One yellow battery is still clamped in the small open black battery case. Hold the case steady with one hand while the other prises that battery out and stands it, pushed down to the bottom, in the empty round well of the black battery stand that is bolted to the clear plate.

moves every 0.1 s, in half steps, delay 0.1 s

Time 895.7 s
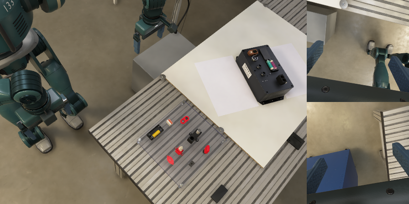C562 R444690320500600500572500569110e371640303 L517701411501600499429500430110e486641480

hold
Le497490497
Le491476495
Le487466490
Le486462486
R500500500500500500460 L500500500500500500460e484462487
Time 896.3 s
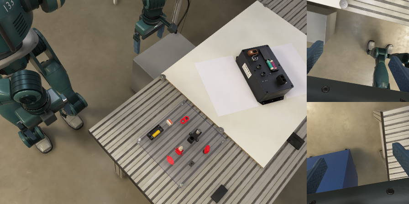C562 R444690320500600500572500569110e371640303 L517701411501600500428500430110e485637479

R505502502502506499460 L499498503499496503460e488474492
R513504506506512498460 L493500505498492505460
R530508510511526496460 L485500510496482512460
R545512515519538493460 L477500518495472519460
R552514518522546491460 L468500523493462526460
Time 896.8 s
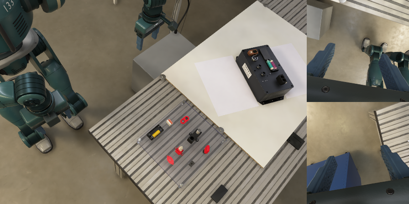C562 R448692321502600505581495559070e373642303 L514700413494600497436494424070e482632479

R557514518522550491460 L462498528491456532460
R559514520524552490460 L458498530488450535460
R560514517523552489460 L459498531489448537500
R553512515522548489462 L462498528492454533500
R546510512519540493500 L468498521494462528500e485566549
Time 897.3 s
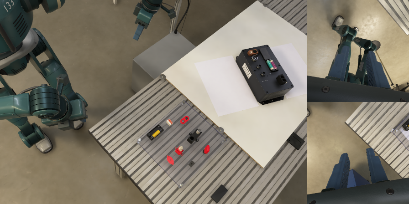C562 R464695326517596522597479514025e379647305 L505700420470593480478473406025e480644492

R543510511516538492500 L471498518493464526500e479536539
R548512513518542491500 L471496518492460529500
R553512514520546492500 L471494518491456532500
R557512514522550491500e514508507 L480498504491458532500
R562514514523552489500 L496504480493464526500
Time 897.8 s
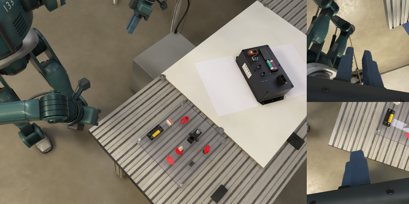C562 R477698329534590528592474471000e383651306 L497699425458581459522465409016e471648503

R561514513523550489500 L517508446495474519500
R556512510522548491500 L530512419496484512500
R544510508517540493500 L532512423498490507500
R530508505510528494500 L525510449499494503500
R521504505509520494500 L521506460498494501500
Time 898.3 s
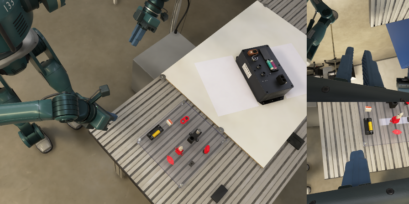C562 R491702332552581526570477432000e387653308 L502701410456573448543466416016e480663499

R520502503509518496500 L520504458
R520504503509518496500 L521506455501498502500
R526506505509522496500 L524508447499498503500
R540510508515534494500 L537512421499494503500
R555512508520546492500 L550514392500492504500
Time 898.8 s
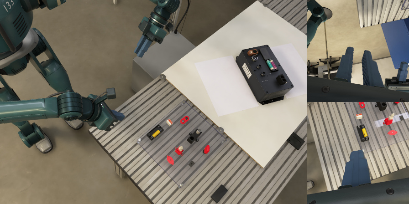C562 R497703334560577522554481418000e389654310 L508703397456572446546466418016e488689485

R561514508523552489500 L555516379500492504500
R562514510522550489500 L554516380498492505500
R565516513520546492500 L555516384497490503500
R567516512517538493500 L556516385497488503500
R553514509513528495500 L554516391496488506500
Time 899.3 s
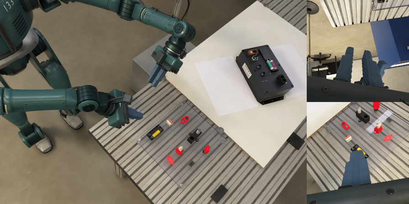C562 R513707336572569507513496401000e400653320 L522707367456569442554468422016e496695451

R530508505507516495500 L548514404497486508500
R512502502 L540510422496486506500
L530508441498488505500
L522506463497490503500
L512504480
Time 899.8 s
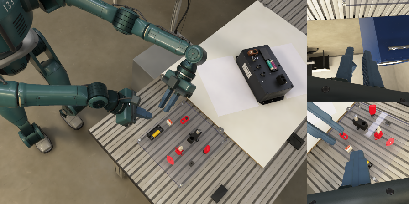C562 R519708337574567503503500400000e405656328 L532709345457564437563471428016e495685424

L508502493500496500500
R500500500 L504500499
hold
hold
hold
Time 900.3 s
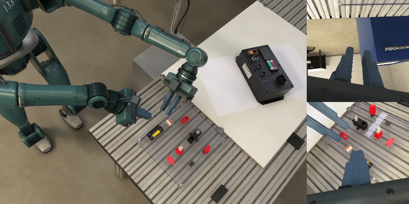C562 R519708337575567503503500400000e405656328 L533710344459564435565471430016e494683421

hold
R500506500e502500506 L500506500e501504502
R500516500e502510506 L500516500e501516502
R501530502e501528504 L502530499e501530502
R500544500e501544502 L500544500e500544500
R500554500e502552499 L500554500e500552500
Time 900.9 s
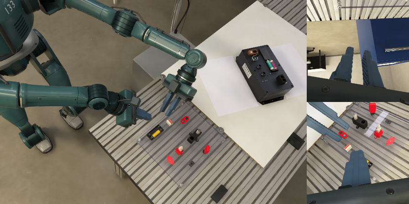C562 R519712337574567503503500400000e405659328 L533713343459564435565471430016e494687421

R500558500e502554499 L500558500e498552501
R500554500e502552499 L500554500e500550500
R500550500e500548500 L500550500e500548500
R500544500e500546500 L500546500e500546500
R500546500e500546500 L500546500e500546500
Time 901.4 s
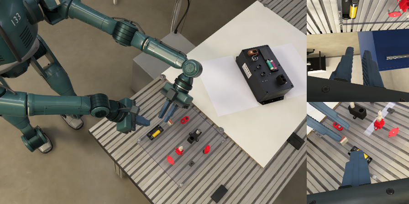C562 R519726337574567503503500400000e406672328 L533728344459564435565471430016e494700421

R500546500e500546500 L500546500e500546500
R500544500e500544500 L500544500e500544500
R500538500e500542500 L500538500e500542500
R500528500e500536500 L500528500e500536500
R499514498
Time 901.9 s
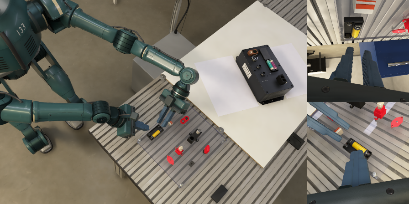C562 R519738338574567503504500400000e406684328 L533739344459564435565471430016e494712421

L500502500
R500500500
hold
hold
R506512498 L499506498499500498500
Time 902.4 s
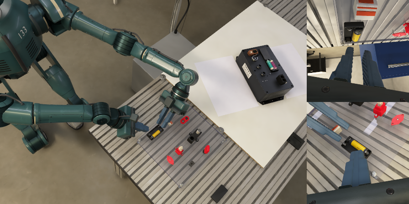C562 R519740337575567503503500400000e405687328 L533741344459564435565471430016e494714421

R514524497 L496510495497500499500
R518536497501502502500 L494518491497500497500
R517540495 L494520491497500497500
R512534497 L493522494
R506522498 L495518498497498499500
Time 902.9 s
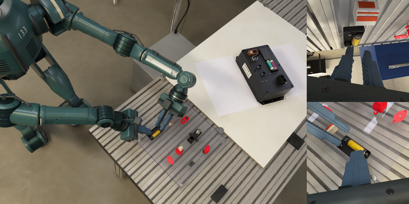C562 R522746337574567502503500400000e408694332 L532744342460564434564468430016e494718422

R502516499 L496512500
R500518500 L497506503
R498520501 L498504501
R498524501
R498526501
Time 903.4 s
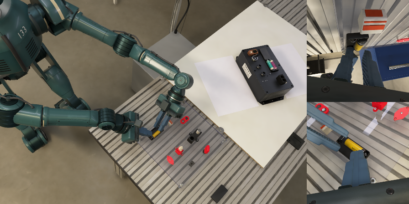C562 R523749336575566502503500400000e409697332 L531747342461563433565467431016e494721425

hold
hold
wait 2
L503504497
L505506496
hold
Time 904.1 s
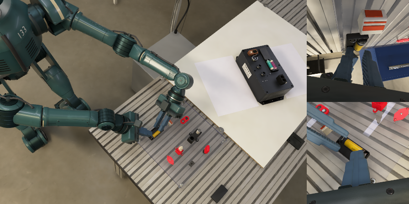C562 R524749336576565502503500400000e409697332 L531747342461563433565467431016e494721424

hold
L502502499
hold
L504508499
L506512498
L506514498
L506512498
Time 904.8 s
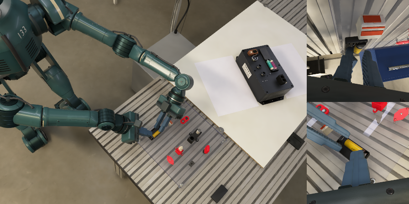C562 R524749336576565502503500400000e409697332 L532748342461563433565467431016e493721423

L505514496
L503512497
hold
L504508499
L504508499503500501484
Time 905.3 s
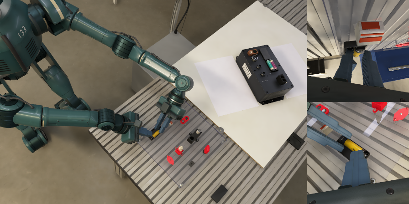C562 R524749336576565502502500400000e409697332 L532750341461563433565467431016e493720422

hold
hold
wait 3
L501506497
L499504496
L498504494
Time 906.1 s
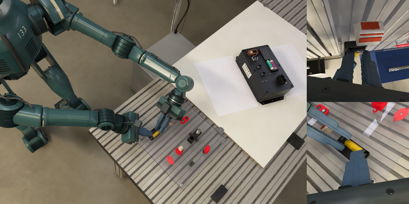C562 R524749336576565502502500400000e409697332 L532750341461563433565468431013e493720421

L497502493500500500500
L495500493506500493500
L498496494512500487500
L498492494519500482500
L499492496522500479500
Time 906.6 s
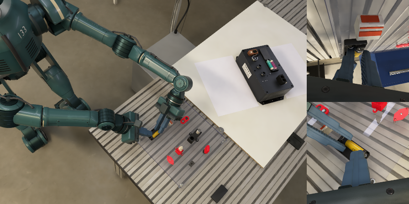C562 R524749336576565502502500400000e409697332 L531749341465569436563467430013e493720423

L499492496522500479500
L499492498518500480500
L502494499511502489500
L505494502
L508490503
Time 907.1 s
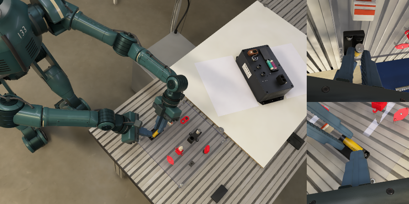C562 R524749336576565502502500400000e409697332 L531746341478583449558469424013e494717422

L511484506500500500500
L514476509
L515464511499500498500
L527448524500504489500
L540436540503510481500
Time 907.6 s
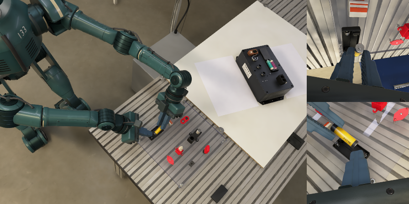C562 R524749336576565502503500400000e409697332 L534740343478583449557469424013e495713422

R496524501 L544442545504512477500
R496520501 L537460539502512478500
R496518501 L522484523501508487500
R496516501 L509496507500502496500
hold
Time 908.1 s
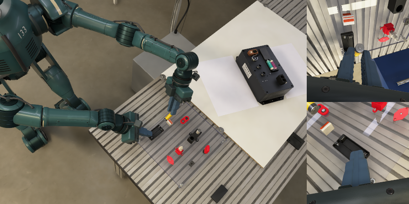C562 R523749336575566502503500400000e409697332 L542728353488587452544461419013e497706426

hold
hold
L507504495502504493500
L516506492501508487500
L528506483502514473500
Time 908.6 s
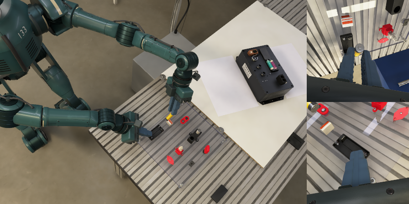C562 R523749336575566502503500400000e409697332 L543728352491588453541460418013e497706426

L539508474502518462500
L548508468504522455500
L550508468504526451500
L551508467505526448500
L551508467504526451500
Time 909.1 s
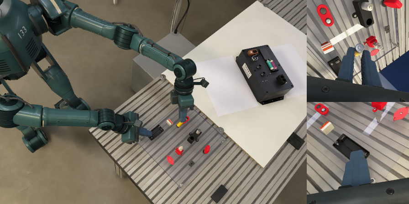C562 R523749336575566502503500400000e409697332 L554729345515588455508454412013e495703421

L550506468504526451500
L546506469504524451500
L537512475503522458500e500514506
L526520479502520462500e506522515
L513524489503516469500e510528526
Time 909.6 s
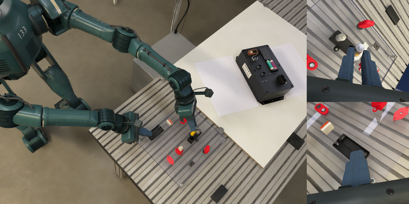C562 R523749336575566502503500400000e409697332 L565731337540578452470462413013e494705417

L502526495502512478500
L498520501501508487500
L497514499501506491500
L499508498
hold
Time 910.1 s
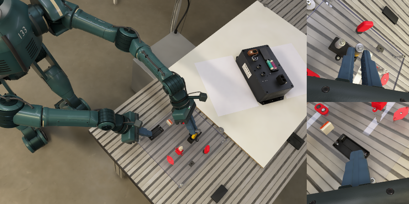C562 R523749336575566502503500400000e409697332 L565736336548572450457469415013e496711424

hold
L502504499
L503508501500502500500
L501510502
L501510502
L502510499501500502500
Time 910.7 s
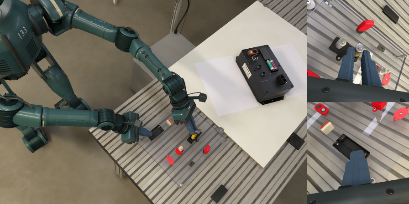C562 R523749336575566502503500400000e409697332 L565737337548572449456469416013e496712424

L503508501
L502506499504500499500
L501504497509500494500
L500504496516500492500
L499504496520500490500
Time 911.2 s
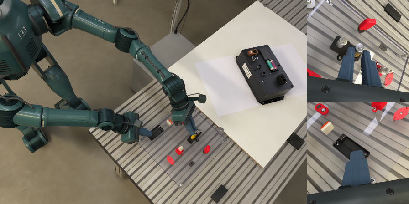C562 R523749336575566502503500400000e409697332 L565738336548572451455472415013e495711423

L498504494520500490500
L500504494518500491500
L500506494518500491500
L500508494518500491500
L500508494517500493500
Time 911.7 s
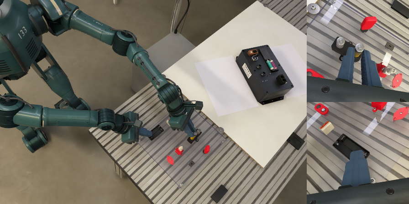C562 R523749336575566502503500400000e409697332 L564739335555575464454492412013e493709417

L499512496511500496500
L499512498
L502514499
L501514497
L499514498
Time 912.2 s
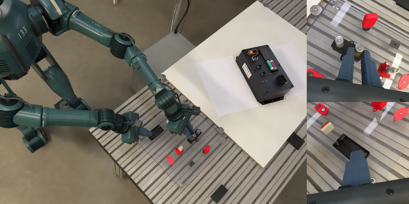C562 R523749336575566502503500400000e409697332 L564741334558576470454501411013e492708413

L500512500
L502512499
L502510499
L501510497
L502510499
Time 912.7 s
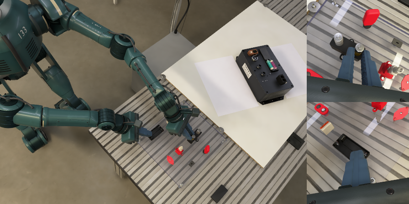C562 R523749336575566502503500400000e409697332 L564744334558576470454500411013e492710413

L502514499
R502502499500500500500 L502504499500500500500
L502504499501500502500
hold
R500504500
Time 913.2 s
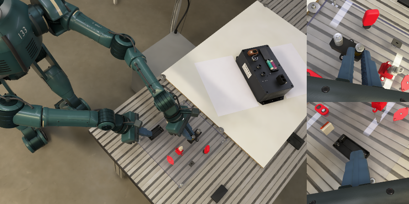C562 R524749336575566502503500400000e409697332 L564744334558575470454500411013e492710414

hold
hold
R500502500 L502504499500500500514
R500496500 L502504499500500500511
R500488500 L500502500
R500472500 L496494501
